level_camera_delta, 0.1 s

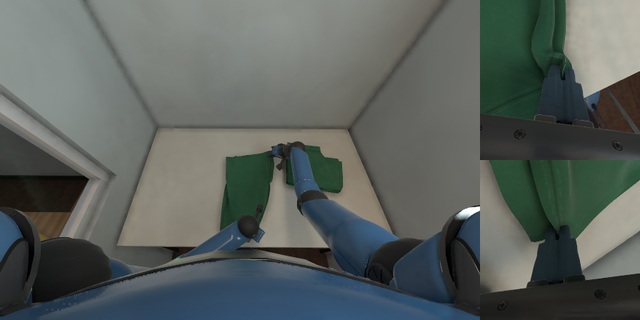R 174 838 576, -42 80 42, -89 -46 0, 3. L 63 839 153, 16 98 10, 79 -7 -61, 3. Base. Head 0 57. Camera 879, 0 84 54, 100 0 0

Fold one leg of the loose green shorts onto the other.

R504502499500500501503 L502501500500501501499 B500500500 E499500
